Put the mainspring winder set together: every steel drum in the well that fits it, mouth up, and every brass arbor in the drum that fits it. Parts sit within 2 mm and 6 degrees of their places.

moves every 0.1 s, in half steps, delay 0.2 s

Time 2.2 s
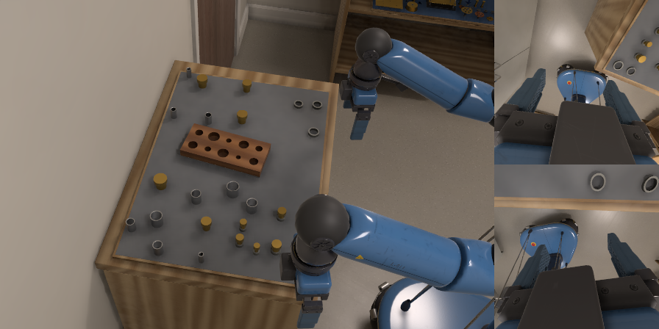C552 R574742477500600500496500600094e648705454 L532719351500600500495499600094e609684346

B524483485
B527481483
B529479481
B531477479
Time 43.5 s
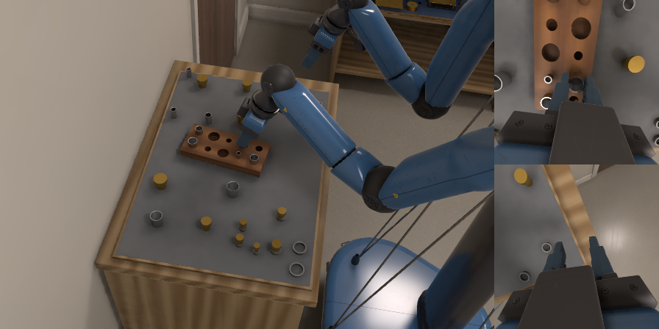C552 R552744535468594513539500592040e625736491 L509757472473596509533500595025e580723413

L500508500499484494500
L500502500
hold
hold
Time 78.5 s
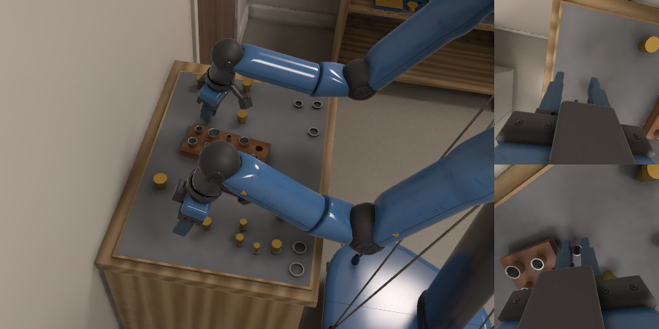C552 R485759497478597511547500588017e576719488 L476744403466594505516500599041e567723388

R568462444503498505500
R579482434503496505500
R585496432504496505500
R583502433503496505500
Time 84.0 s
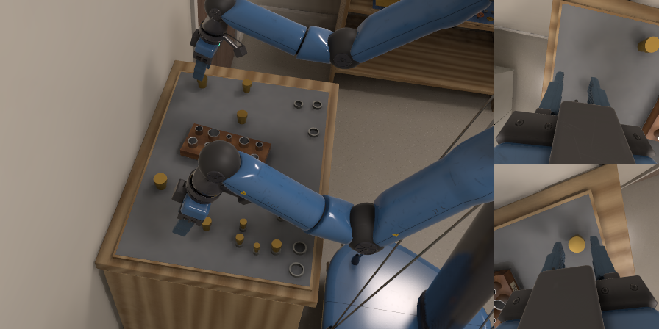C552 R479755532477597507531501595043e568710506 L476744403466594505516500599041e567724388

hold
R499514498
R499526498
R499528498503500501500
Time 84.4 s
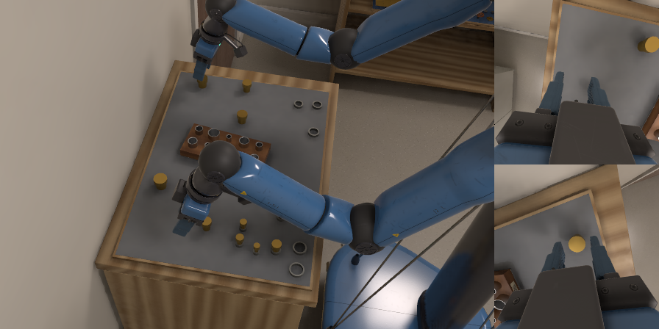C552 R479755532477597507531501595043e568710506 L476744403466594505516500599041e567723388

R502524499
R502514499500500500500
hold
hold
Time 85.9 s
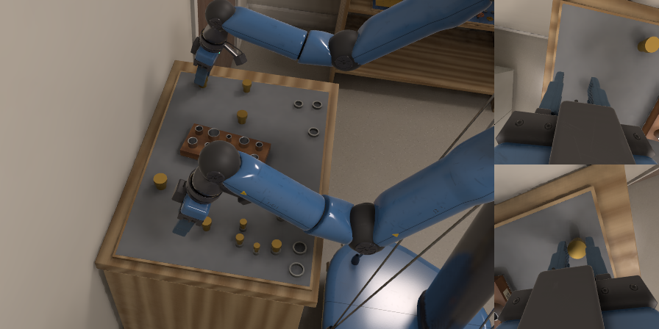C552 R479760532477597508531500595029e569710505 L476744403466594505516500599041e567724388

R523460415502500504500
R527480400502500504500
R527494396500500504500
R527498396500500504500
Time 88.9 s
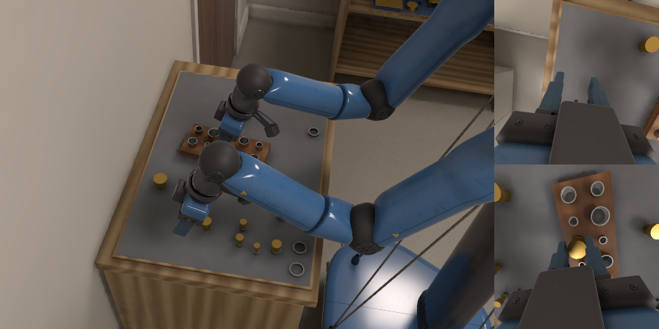C552 R495753465473596508531501595029e585723477 L476744403466594505516500599041e567723388

hold
R502498499500500500500
hold
R500500500500500500515
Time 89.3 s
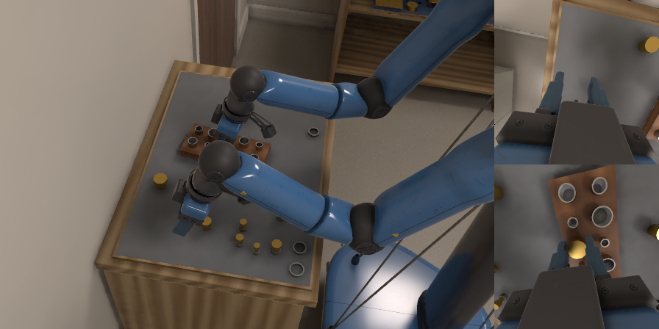C552 R495756465477597506531501595029e584723477 L476744403466594505516500599041e567723388

R500500500500500500506
hold
hold
R501496502
R503474505
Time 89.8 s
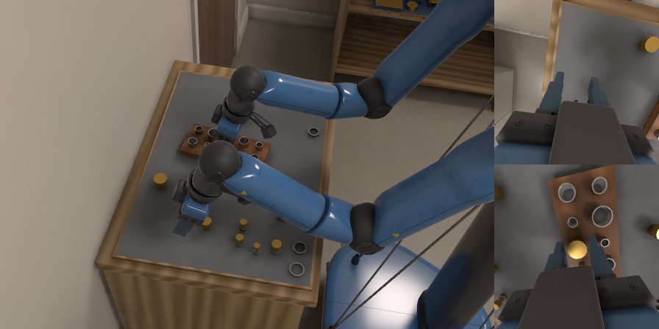C552 R495756465477597506531501595035e583723477 L476744403466594505516500599041e567723388

R505454515
R516462546
R527480578502500499506
R532492593
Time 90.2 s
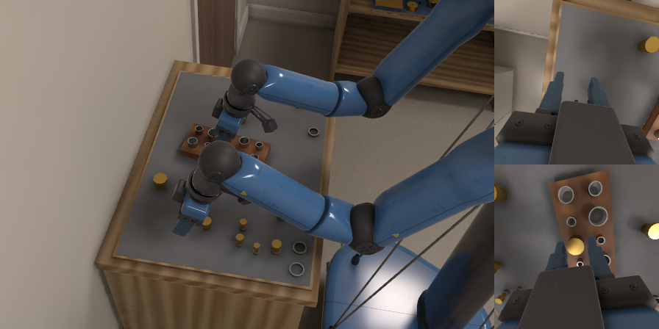C552 R496750468477597506531501595035e583723479 L476744403466594505516500599041e567723388

R533498595
R532510591
R528518580
R518528556
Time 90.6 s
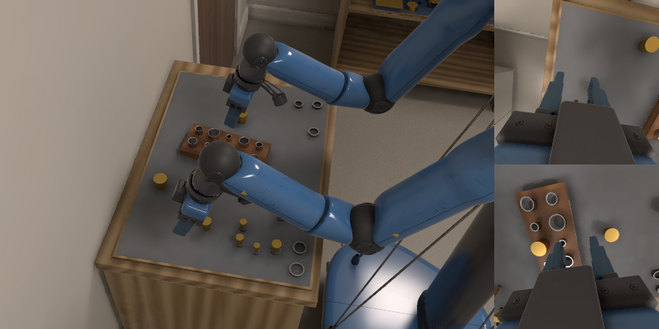C552 R503748488477597507531501595041e590727487 L476744403466594505516500599041e567723388

R511536530503500501500
R506524513
R502508504
hold
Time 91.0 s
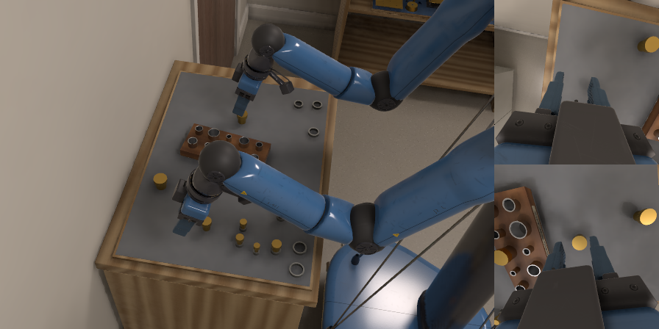C552 R507755498477597507531500595041e595729490 L476744403466594505516500599041e567724388

hold
R501512497
R501526497
R501528497
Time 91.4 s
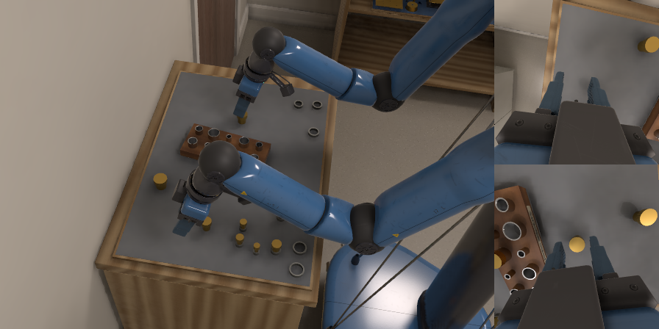C552 R507755499477597508531500595041e595729490 L476744403466594505516500599041e567723388

R500524500
R500514500
hold
hold
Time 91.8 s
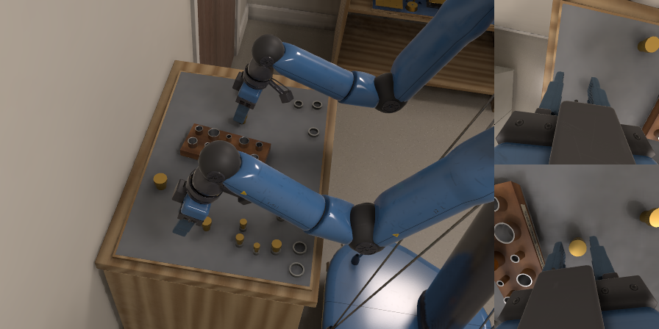C552 R507761498477597508531500595041e596729489 L476744403466594505516500599041e567723388

R500498500500500500479
hold
hold
hold
hold
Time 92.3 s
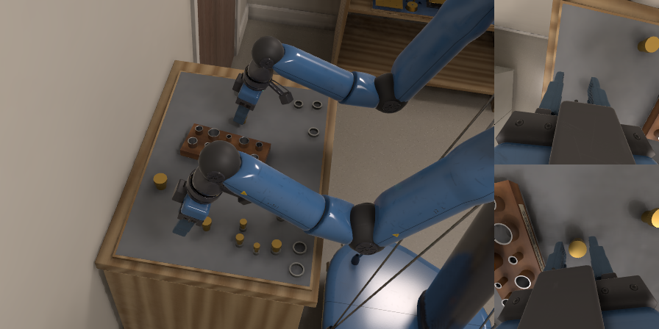C552 R507761498477597508531500595027e596729489 L476744403466594505516500599041e567723388

hold
R500496500
R502478499500500500490
R500454496
R501436479501500502500
R505430460503500505500
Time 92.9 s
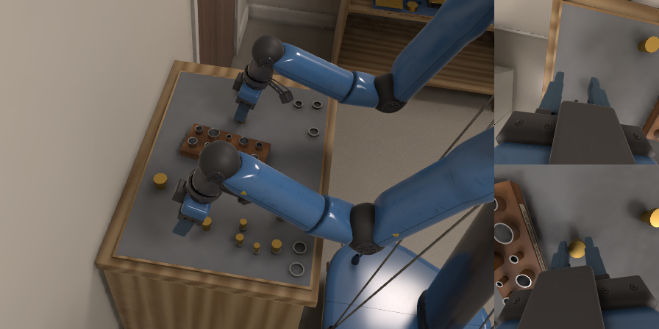C552 R507760498477597508531500595027e596729489 L476744403466594505516500599041e567724388

R505446433502500508500
R507470414502500508500
R507492414502500508500
R504506427503500510500
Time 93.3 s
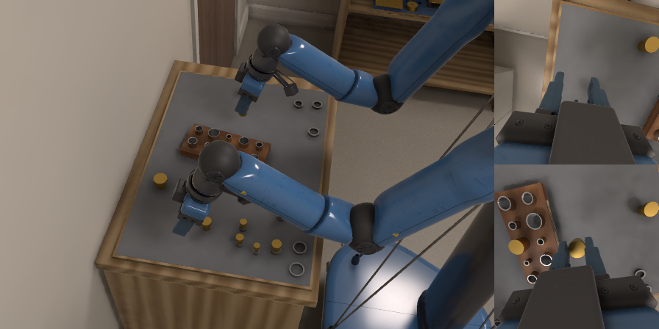C552 R507746489473596509531500595027e593728486 L476744403466594505516500599041e567723388

R505518451502500508500
R504524471501500506500
R501516488
R501504497501498502500
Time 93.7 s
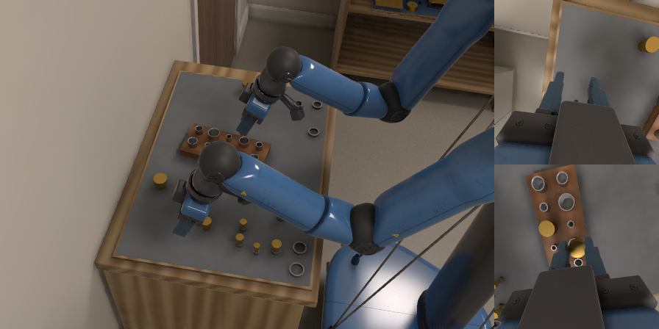C552 R508747473467594511531500595027e597730481 L476744403466594505516500599041e567723388

hold
hold
hold
hold
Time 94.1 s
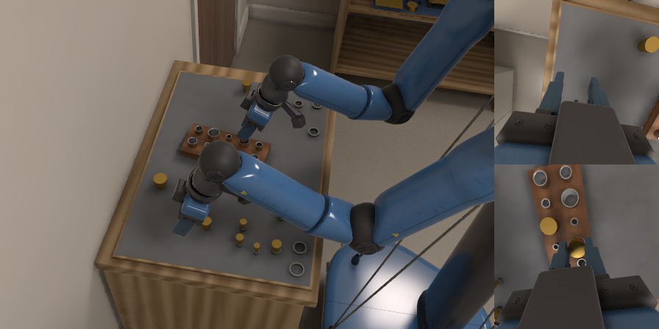C552 R509749472465593511531500595027e599730481 L476744403466594505516500599041e567723388

hold
R501504502497500499500
R501510502
R503508501
R504504500499500498500
R502502499497500495500
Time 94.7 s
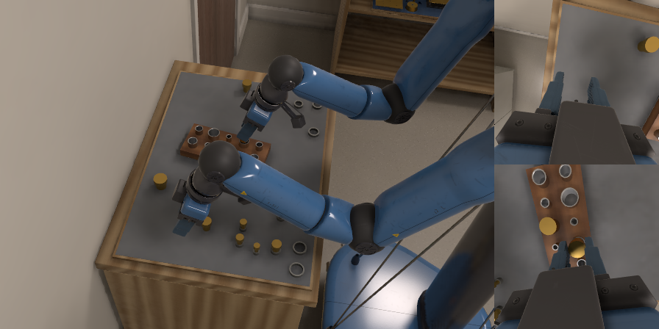C552 R509751472466593510531501595027e599730481 L476744403466594505516500599041e567723388

R498502501496500493500
R496506502497500490500
R498512501497500488500
R498516501497500488500
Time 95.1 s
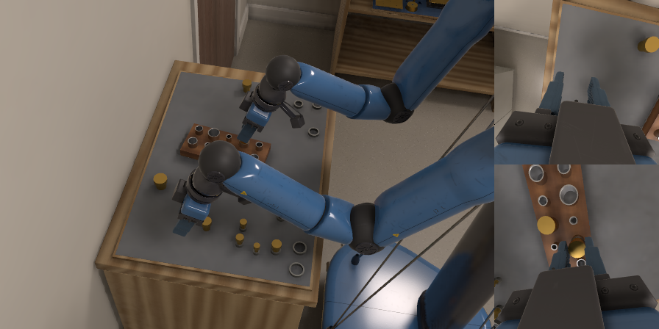C552 R509752472469595509531501595027e598730481 L476744403466594505516500599041e567723388

R500520500497500490500
R500512500
R500502500
hold
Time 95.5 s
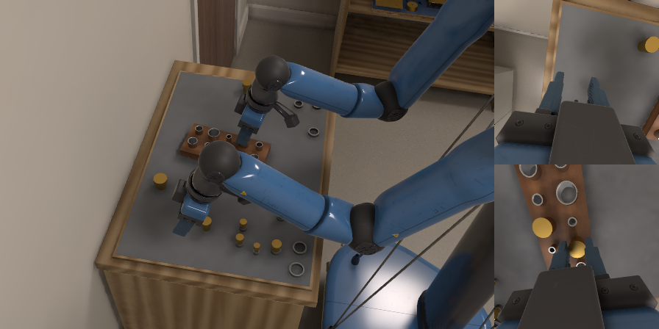C552 R508756472477597506531501595027e595729481 L476744403466594505516500599041e567724388

hold
R500500500499500498515
R500500500499500498506
hold
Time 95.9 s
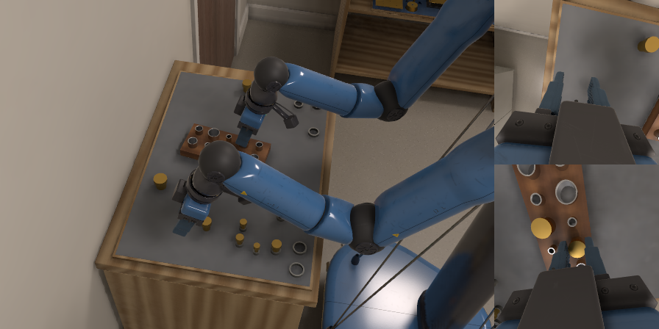C552 R508756472478597506531501595027e595729481 L476744403466594505516500599041e567723388

hold
hold
hold
R501486502
R501462506
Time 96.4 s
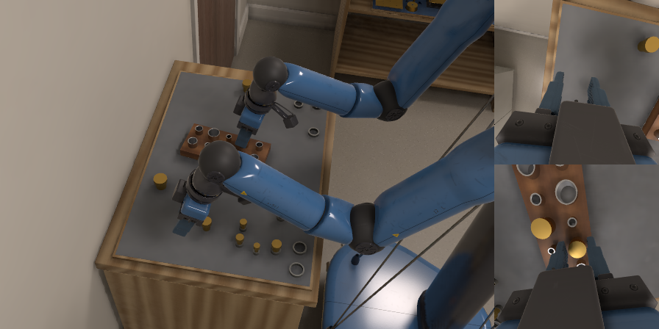C552 R508756472478597506531501595033e594728481 L476744403466594505516500599041e567724388

R501456529
R502472564
R504486589501500502506
R504494598
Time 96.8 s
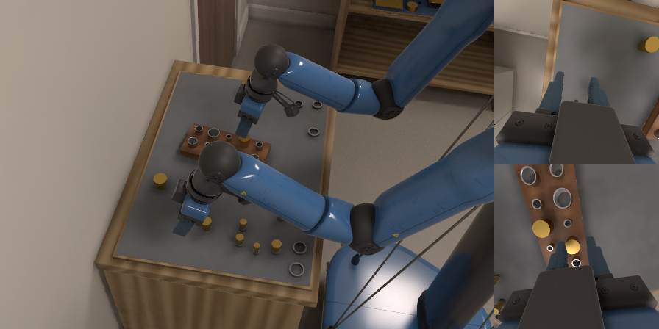C552 R508749477478597506531501595033e592728482 L476744403466594505516500599041e567723388

R503500601
R502500599
R504500598
R504500598
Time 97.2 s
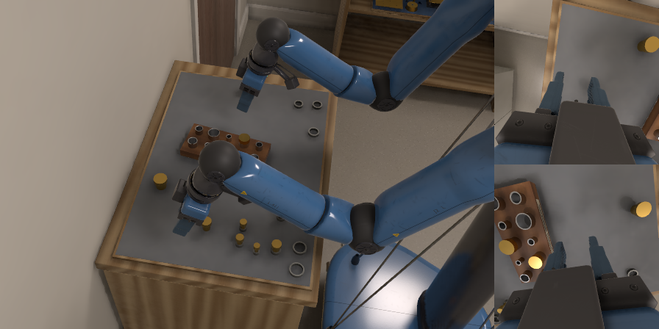C552 R509748499477597506531501595039e593728489 L476744403466594505516500599041e567724388

R502504595503500501500
R501512589
R503522570
R503534543
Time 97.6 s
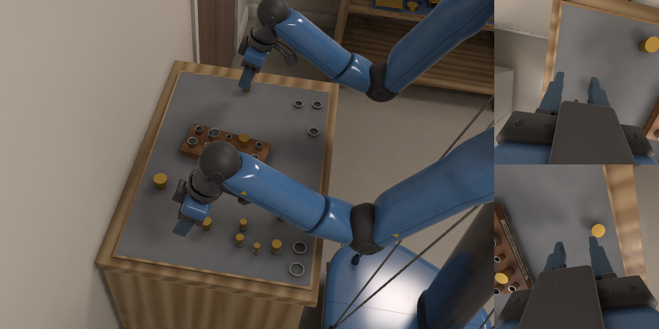C552 R510749520477597507531501595039e593727497 L476744403466594505516500599041e567724388

R501530520
R500514504
R500502500
hold
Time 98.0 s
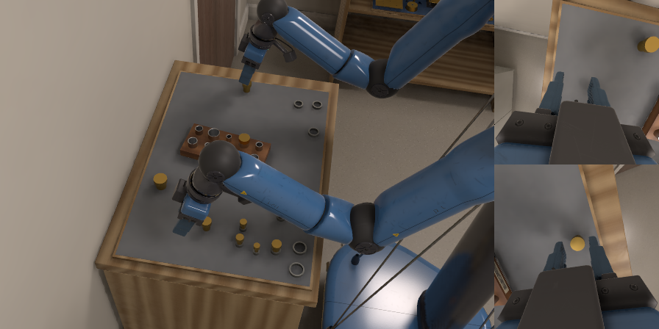C552 R510755528477597507531501595039e594727500 L476744403466594505516500599041e567724388

hold
hold
R500512500
R500526500
R502528499
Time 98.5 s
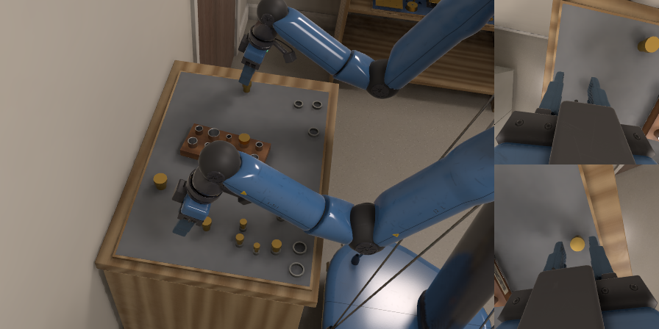C552 R510755528477597507531500595039e594728500 L476744403466594505516500599041e567723388

R502524499
R502514499
R500504500
hold
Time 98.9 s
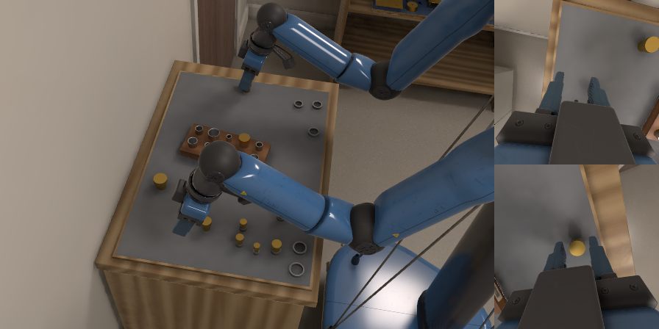C552 R510761528477597507531500595039e596728499 L476744403466594505516500599041e567723388

R500498500500500500479
hold
hold
hold
hold
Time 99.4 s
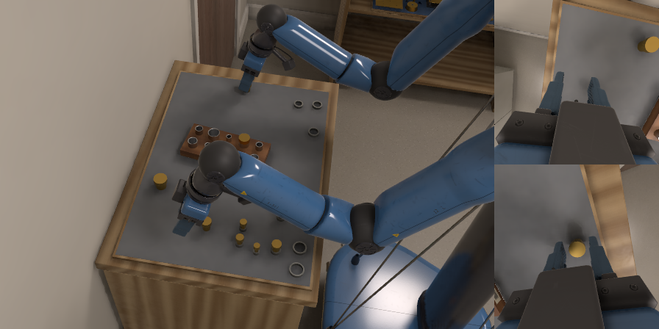C552 R510761528477597507531500595029e596728499 L476744403466594505516500599041e567723388

hold
R500496500
R499476498
R497450495501502502490
R486434476
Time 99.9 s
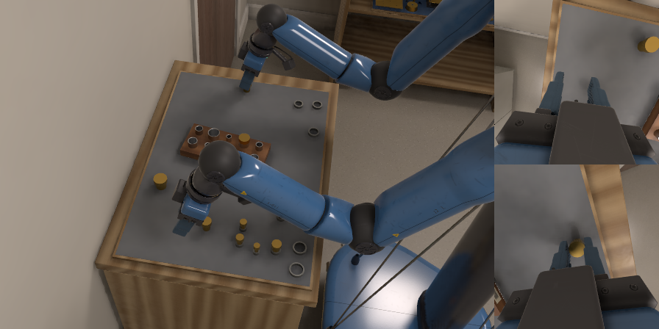C552 R510761528477597507531500595025e596728499 L476744403466594505516500599041e567724388

R475432454501500502500
R461448430502498504500
R451472413502500504500
R448488407502500504500
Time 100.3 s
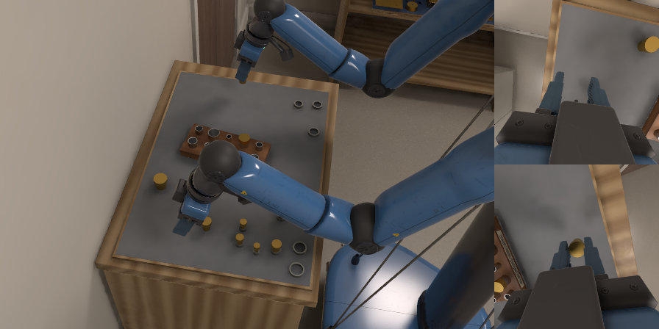C552 R506747521475597508531500595025e591726499 L476744403466594505516500599041e567723388

R447494406501500506500
R447498406501500506500
R447498406501500506500
R447498406501500506500
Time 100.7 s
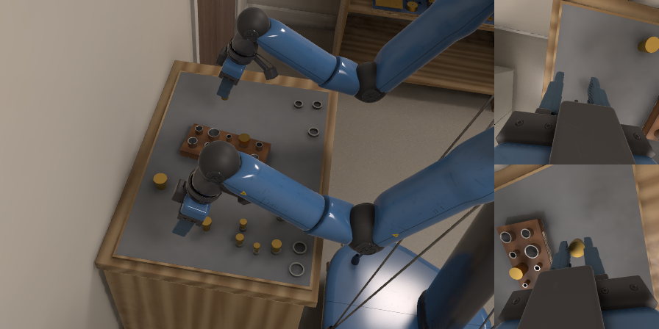C552 R492745498472595510532499595025e582722489 L476744403466594505516500599041e567723388

R448500407501498506500
R454502416501498506500
R461508430501500506500
R474518451501500506500
